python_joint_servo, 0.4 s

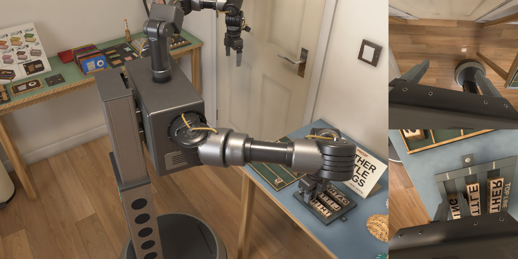R joints 102 44 -125 109 -62 0 -129, 481 -335 26, 0 0 -100, 98 20 0, 23. L joints 124 48 -121 93 -84 22 130, 524 426 225, 0 0 -100, 0 -100 0, 110. Torso joints 676. Base. Camera -189 -1001 1070, 25 73 -63, 93 -36 -4
right.servo_j([1.784, 0.761, -2.184, 1.904, -1.083, -0.005, -2.244])
right.gripper.move(0.023)
left.servo_j([2.167, 0.839, -2.119, 1.627, -1.468, 0.380, 2.270])
left.gripper.move(0.110)
torso.move(0.676)
base.move(0.000, 0.000, 0.000)

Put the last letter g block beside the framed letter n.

right.servo_j([1.763, 0.771, -2.160, 1.897, -1.098, -0.015, -2.256])
right.gripper.move(0.000)
left.servo_j([2.165, 0.839, -2.119, 1.628, -1.466, 0.378, 2.272])
torso.move(0.677)
